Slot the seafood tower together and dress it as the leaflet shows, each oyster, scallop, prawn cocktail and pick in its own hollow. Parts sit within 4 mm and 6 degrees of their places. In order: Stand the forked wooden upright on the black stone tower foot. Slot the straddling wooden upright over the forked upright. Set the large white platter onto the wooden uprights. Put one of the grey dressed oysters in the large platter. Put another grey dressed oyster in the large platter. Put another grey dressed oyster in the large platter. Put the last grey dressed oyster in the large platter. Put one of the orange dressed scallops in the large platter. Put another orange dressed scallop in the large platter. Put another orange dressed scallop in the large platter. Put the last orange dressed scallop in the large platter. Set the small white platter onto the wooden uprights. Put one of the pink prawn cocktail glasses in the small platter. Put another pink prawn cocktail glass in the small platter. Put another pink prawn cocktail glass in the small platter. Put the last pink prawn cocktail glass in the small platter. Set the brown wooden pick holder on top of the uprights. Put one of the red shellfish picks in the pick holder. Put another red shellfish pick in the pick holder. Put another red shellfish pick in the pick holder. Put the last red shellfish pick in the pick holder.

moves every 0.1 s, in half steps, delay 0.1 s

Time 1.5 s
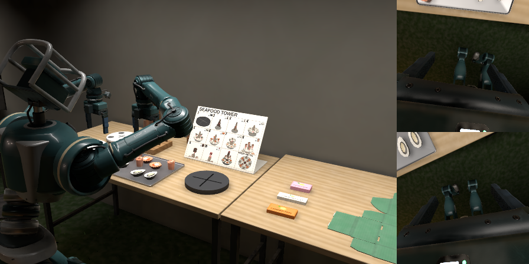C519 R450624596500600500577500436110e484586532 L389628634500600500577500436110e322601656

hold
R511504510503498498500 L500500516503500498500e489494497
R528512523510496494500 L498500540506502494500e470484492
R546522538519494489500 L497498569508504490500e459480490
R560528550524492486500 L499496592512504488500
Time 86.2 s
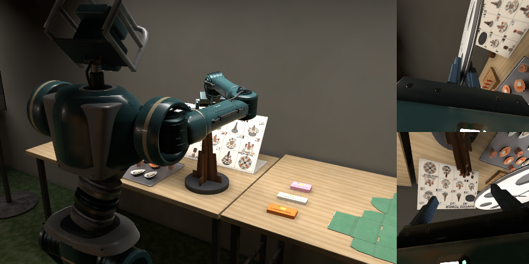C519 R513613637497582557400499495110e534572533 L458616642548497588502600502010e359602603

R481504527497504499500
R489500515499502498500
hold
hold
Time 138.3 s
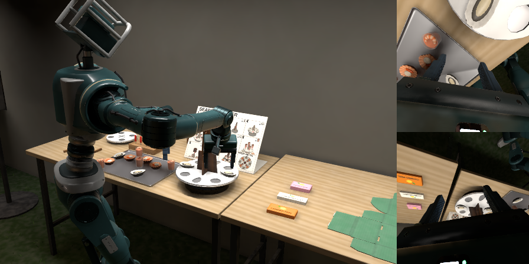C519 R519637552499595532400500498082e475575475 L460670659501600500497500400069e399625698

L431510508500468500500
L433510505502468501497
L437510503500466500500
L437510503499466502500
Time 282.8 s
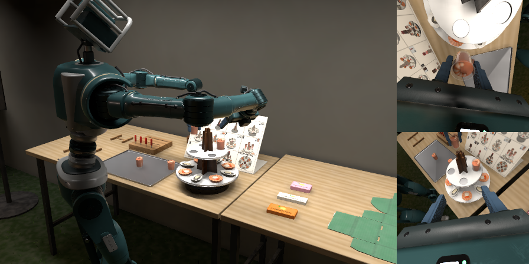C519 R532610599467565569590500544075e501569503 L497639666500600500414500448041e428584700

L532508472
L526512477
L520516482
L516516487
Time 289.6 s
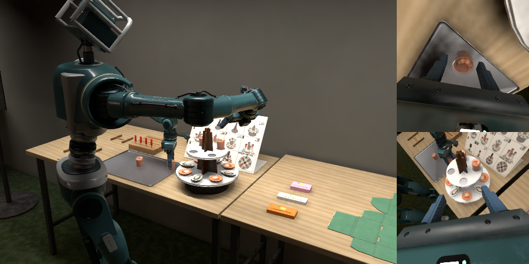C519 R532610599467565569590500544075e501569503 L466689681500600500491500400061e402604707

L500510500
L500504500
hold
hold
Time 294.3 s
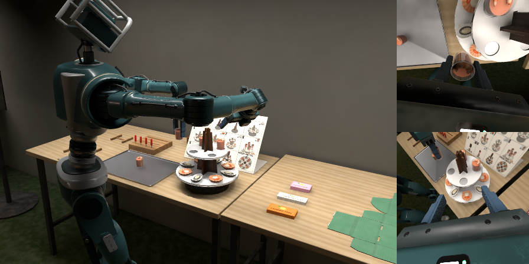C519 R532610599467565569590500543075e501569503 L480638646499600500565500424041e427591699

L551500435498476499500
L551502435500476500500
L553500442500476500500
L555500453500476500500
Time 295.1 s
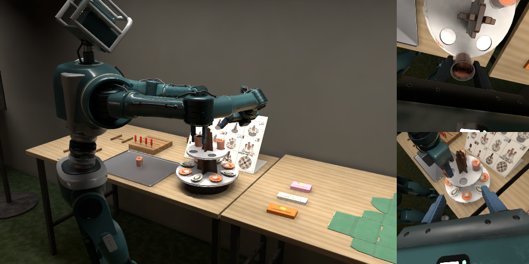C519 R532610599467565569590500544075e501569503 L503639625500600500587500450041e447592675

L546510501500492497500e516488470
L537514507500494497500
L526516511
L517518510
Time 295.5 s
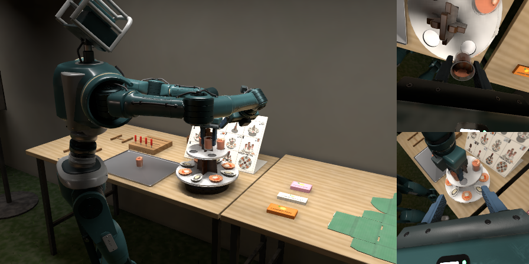C519 R532609599467565569590500544075e501568503 L513641624500600500590500456041e451590668

L513514509
L508508506
L503502502
L502500501
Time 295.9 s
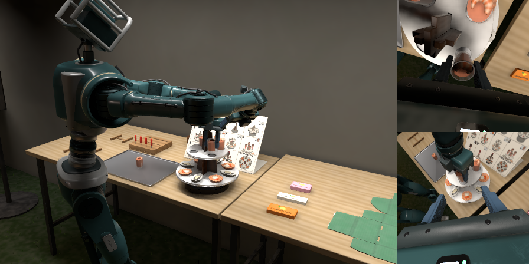C519 R532610599467565569590500544075e501568503 L516644626500600500590500456041e452590666

hold
hold
L500506497
L500514497
L500518497
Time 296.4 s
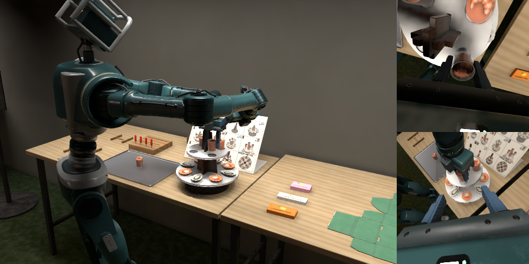C519 R532610599467565569590500544075e501568503 L516645626500600500590500456041e452591666

L501514498
L500508500
hold
L500500500
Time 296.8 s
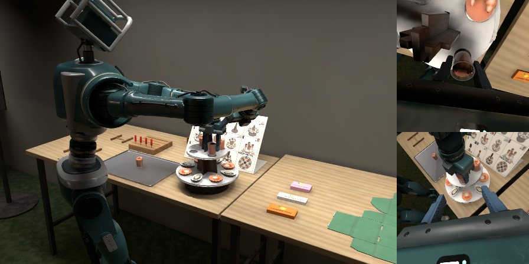C519 R532610599467565569590500544075e501568503 L516648626500600500590500456041e451592665

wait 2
L500502500
L500506500
L500508500
L500506500
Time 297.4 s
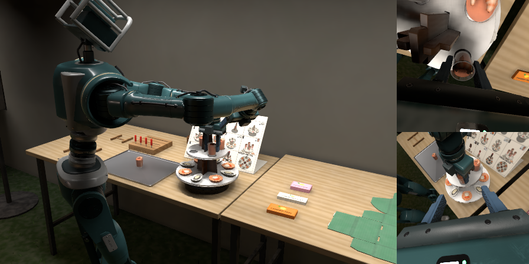C519 R532610599467565569590500544075e501568503 L516649626500600500590500456041e451593665

hold
hold
L500500500
hold
L500500500500500500516
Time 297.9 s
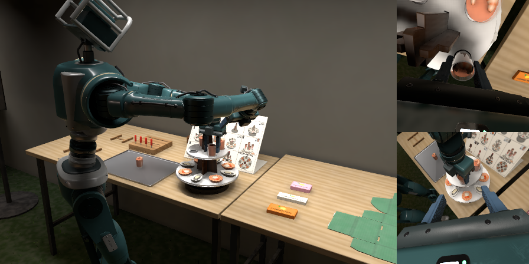C519 R532610599467565569590500544075e501568503 L516650626500600500590500456041e451593665

hold
hold
hold
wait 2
L500484500
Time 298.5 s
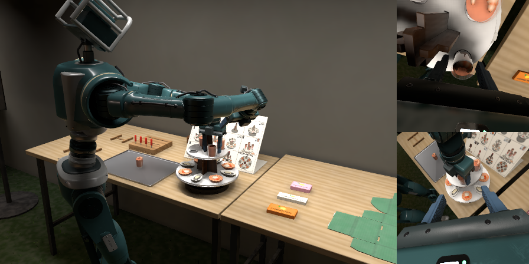C519 R532610599467565569590500544075e501568503 L516649626500600500590500456057e451593665

L500468500
L495454497
L483450496502500501505
L455460495500504500500e488488541
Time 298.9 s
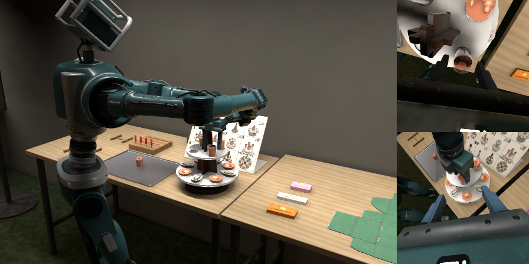C519 R532610599467565569590500544075e501568503 L516643625500600500590500456057e452591666

L422474496500506500500
L404490508500508500500
L404500518500510500500
L410512537502514501500
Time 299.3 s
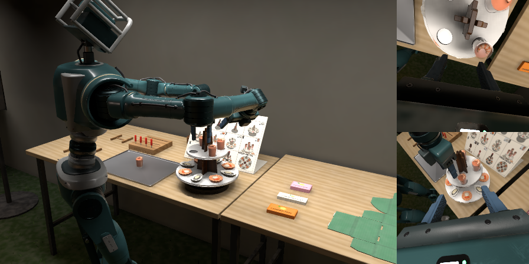C519 R532609599467565569590500544075e501569503 L501637625501600500588499453062e447590677

L418520550500516503503
L422524558499518502500
L424524562499518502497e431506566
L422526562500518503500
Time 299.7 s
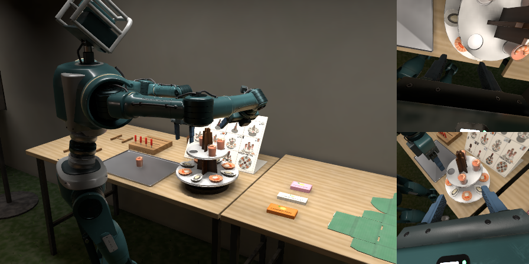C519 R532610599467565569590500544075e501569503 L483640635502600500582499443065e434594692

L421526559500518503497
L422526558502518501500
L424528559502516501500
L429534562499514502500
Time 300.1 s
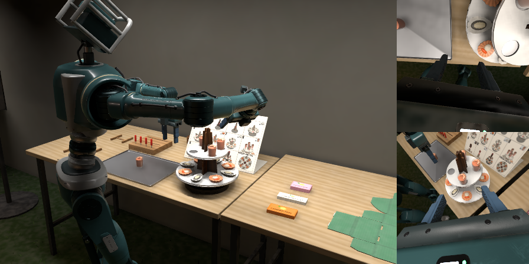C519 R532609599467565569590500544075e501569503 L467646649501600501574499432062e417595705

L429540565499514502500
L433542563502514501503e404486528
L436542560502514501500
L434542561500514500497
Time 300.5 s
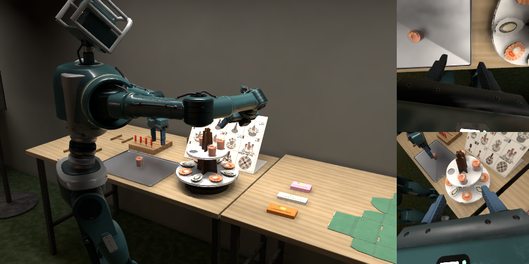C519 R532609599467565569590500544075e501569503 L451654662501600501566500425065e395594713

L435542564500514500500
L435544564502512501500
L436546563502512501500
L442548557500512500500
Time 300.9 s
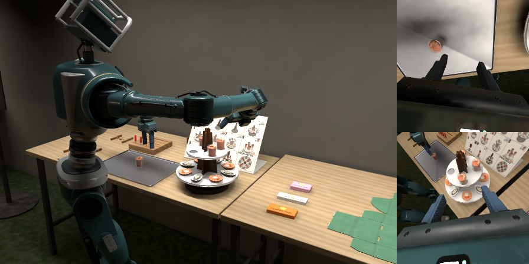C519 R532610599467565569590500544075e501568503 L437663676501600501558500418062e376589715

L449550552500510500500
L461548538500506500503
L475544524
L487536515500500500496
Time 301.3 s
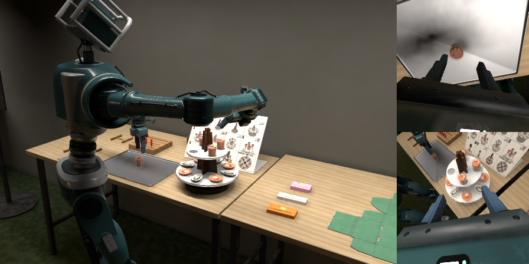C519 R532610599467565569590500544075e501568503 L426674687501600501551500414064e364586714

L491526509
L497514505
L499504502
hold
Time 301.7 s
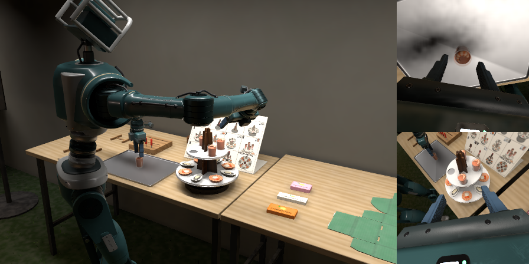C519 R532610599467565569590500544075e501568503 L424680689501600500551500414060e364587714

hold
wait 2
L500506500
L500512500
L498520499499498502500
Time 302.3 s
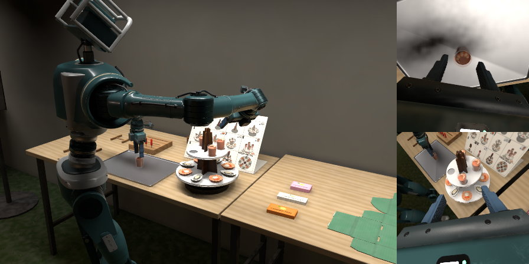C519 R532610599467565569590500544075e501568503 L424681689501600501551500414060e364587714

L500524500
L500526497
L498526499
L497526500
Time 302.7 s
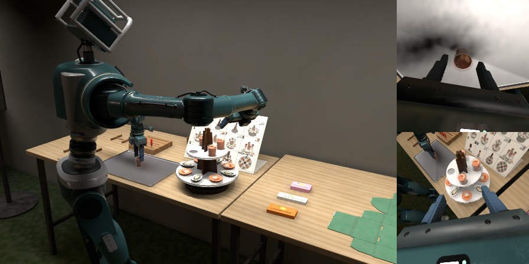C519 R532610599467565569590500544075e501568503 L424686689500600500552500415060e366590714

L497526500500500503500
L500520500
L502514501
hold
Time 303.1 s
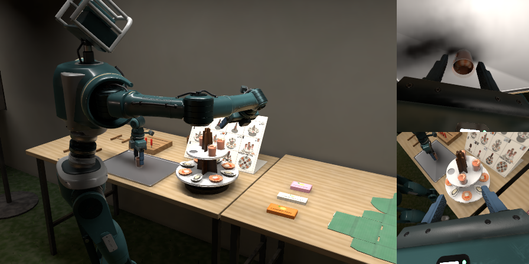C519 R532610599467565569590500544075e501568503 L424691689499600500552501415060e368592714

hold
hold
hold
L500500500500500500497
hold
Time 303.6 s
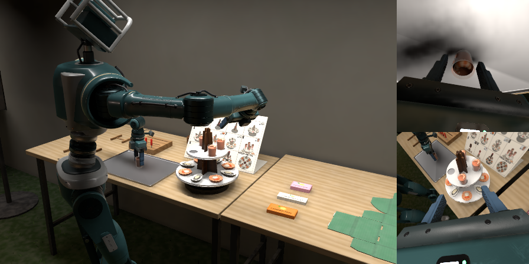C519 R532610599467565569590500544075e501568503 L424691689499600500552501415059e368593713

L500500500500500500497
hold
L500500500500500500497
hold
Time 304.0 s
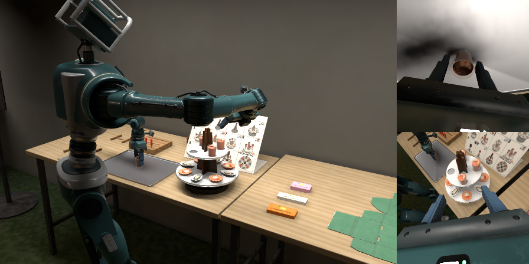C519 R532610599467565569590500544075e501568503 L424691689499600500552501415051e368593713

L500500500500500500497
hold
L500500500500500500497
hold
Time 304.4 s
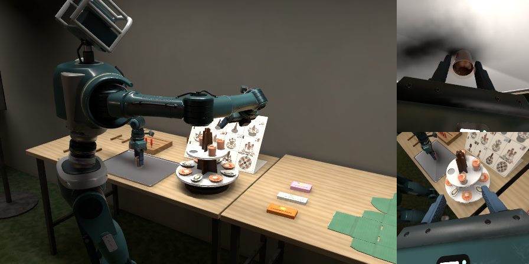C519 R532610599467565569590500544075e501568503 L424691689499600500552501415045e368593713

L500500500500500500497
hold
L500500500500500500497
hold
L500500500500500500497
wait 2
L503484500
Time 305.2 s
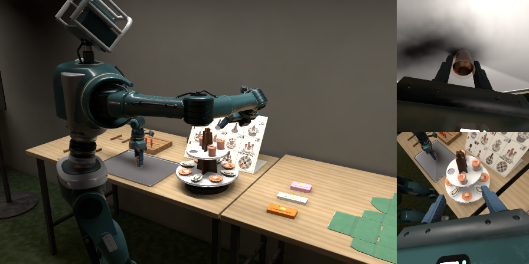C519 R532610599467565569590500544075e501568503 L424691689499600500552501415041e368593713

L504464498
L506442499
L508430496
L518430488500502500500
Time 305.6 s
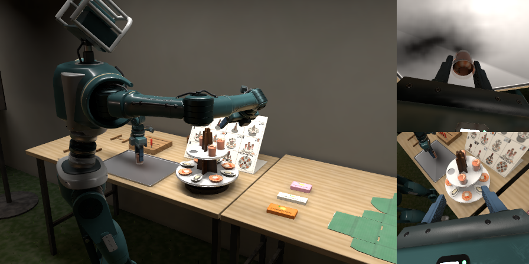C519 R532610599467565569590500544075e501568503 L424684689499600500552501415041e366590714

L529438476e513486506
L544444465500504500500
L556448459500506500500
L558450453500506500500
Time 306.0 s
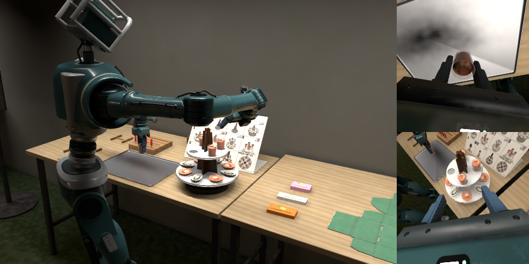C519 R532610599467565569590500544075e501569503 L431670684500600500551501414041e369587715

L558452450500506500500
L557456454
L556458456500504500500
L554456452500506500500e574502496
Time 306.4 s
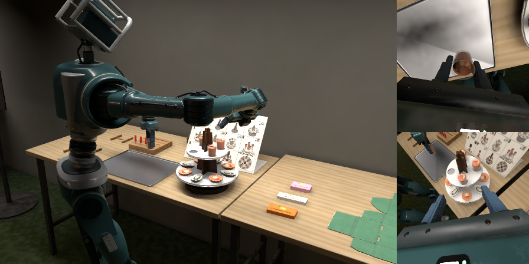C519 R532610599467565569590500544075e501568503 L443660674500600501547501412041e382591715

L554452448500506500500
L556456449500506500500
L559462451498506499500
L555470458498504499500
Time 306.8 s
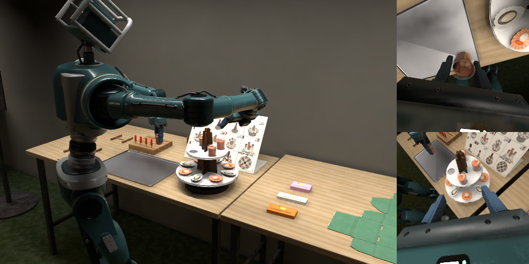C519 R532610599467565569590500543075e501569503 L455650663499600501543501410041e399591713

L548476463500504500500
L544480465500504500500
L544482465498504499500
L547484465500504500500
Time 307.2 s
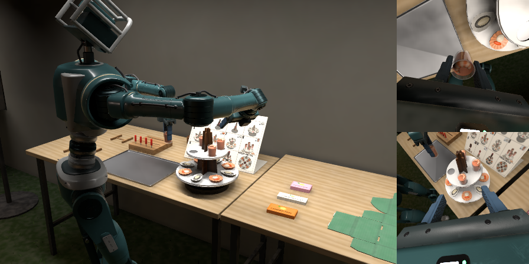C519 R532610599467565569590500544075e501569503 L466644655499600500540501408041e413592708

L552484465501504498500
L552488465501504498500
L548490468500504500500
L548490468498504499500
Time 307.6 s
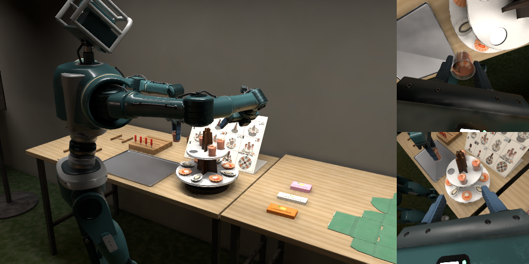C519 R532610599467565569590500544075e501569503 L476641647500600501538501407041e425591701

L549492469500504497500e543488467
L545498475
L537504479500502500500
L530510485
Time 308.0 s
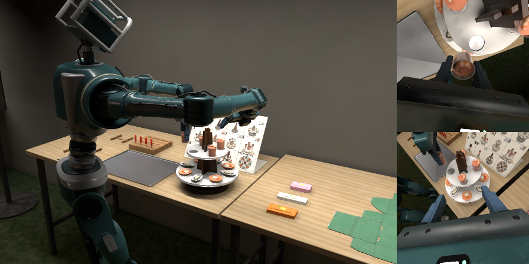C519 R532610599467565569590500544075e501569503 L487640640500600500535500406041e434590694

L528514488
L524514490
L520512492
L515508493
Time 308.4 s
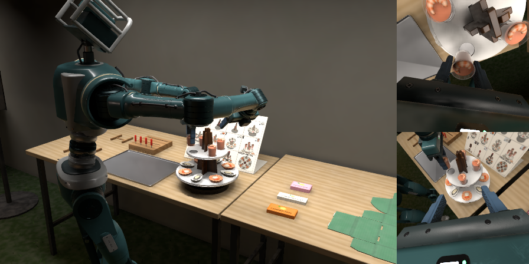C519 R532610599467565569590500544075e501569503 L493643638500600500535500406041e438591689

L511504495
hold
L501500498
hold
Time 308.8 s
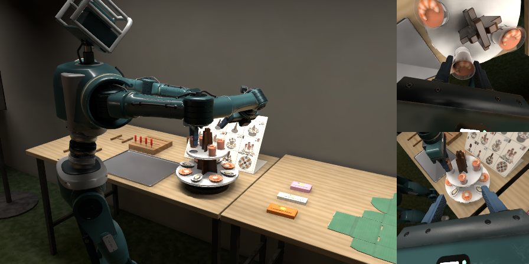C519 R532610599467565569590500544075e501569503 L495644637500600500535500406041e440591687

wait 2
L500506500
L499514502
L499518502
L499516502
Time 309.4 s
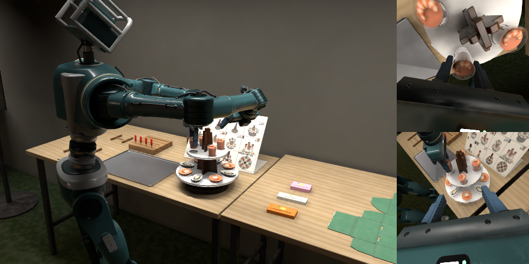C519 R532610599467565569590500544075e501569503 L495646636500600500535500406041e439592687

L500510500
hold
hold
hold
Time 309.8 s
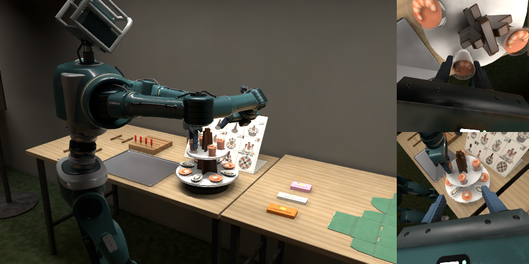C519 R532610599467565569590500544075e501569503 L495648637500600500535500406041e439593687

L500502500
L499504502
L499506502
L500506500
hold
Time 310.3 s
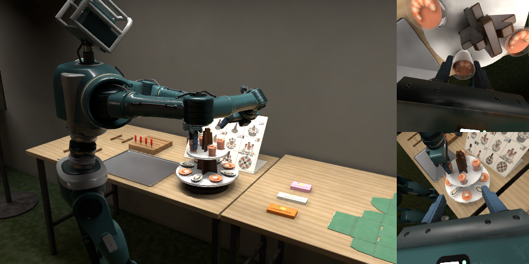C519 R532610599467565569590500544075e501569503 L495649637500600500535500406041e439594687

hold
hold
L500500500500500500516
hold
hold
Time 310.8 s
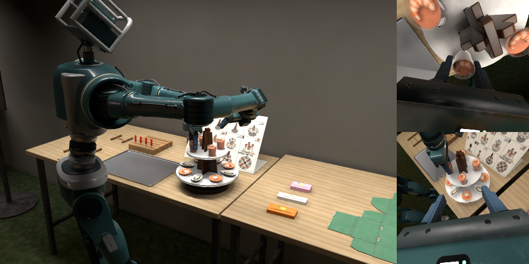C519 R532610599467565569590500544075e501569503 L495649637500600500535500406047e439594687

hold
hold
hold
L497486500
L497468500
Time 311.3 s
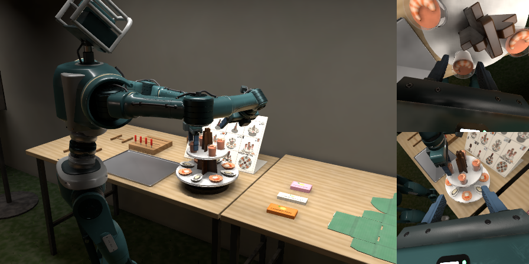C519 R532610599467565569590500544075e501569503 L495649637500600500535500406057e439594687

L495452504
L491446509500500500505
L474454530502498497500
L452468550506494492506e455480554
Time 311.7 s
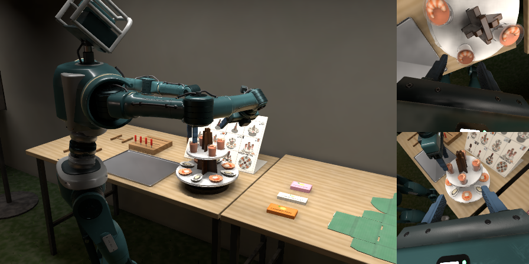C519 R532610599467565569590500544075e501569503 L493639638501600500535500406062e439590689

L438484564507494490500
L433494567506494492505
L433498573506494492500
L440498578507492490500
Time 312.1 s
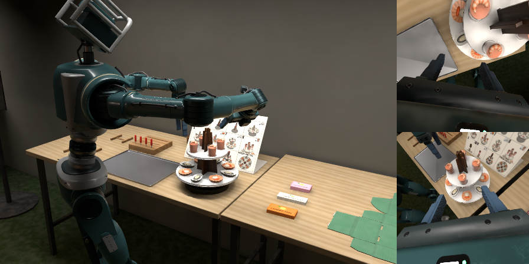C519 R532610599467565569590500544075e501569503 L480636652508600505539502408073e426588701

L453502587507492490500
L463504597508492489500
L471506597510492490500e411484532
L474508595510492490500
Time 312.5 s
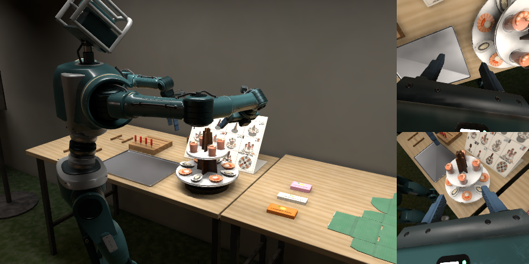C519 R532610599467565569590500544075e501569503 L470636672516598511545503411073e406586712

L478510597508492489500
L480512601509490487500
R500500500 L481510599509490487500
L482508598509492487500
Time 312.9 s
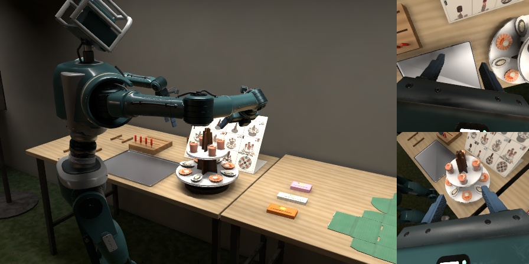C519 R532610599467565569590500544075e501568503 L466638693524595519551505414073e388584716

L483504596509492487500
L483504596509492487500
L486506596508492489500
L492508597509490487500
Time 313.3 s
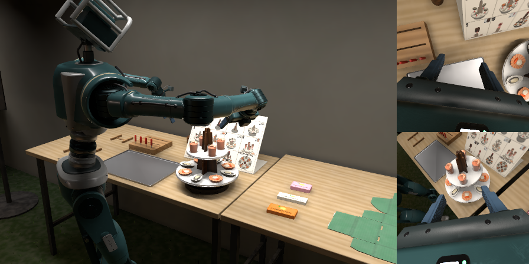C519 R532610599467565569590500544075e501568503 L462640714531591527556505417073e374581717

L507508598509490487500
L523508595509490487500
L541506591510490485500
L552504586510492485500e538510505
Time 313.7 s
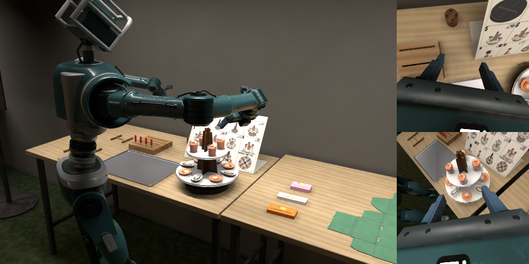C519 R532610599467565569590500543075e501568503 L465641735538586535563504422073e370581716

L554504583508492486500
L554502583508490486500
L554504587510490485500
L554506587510492485500
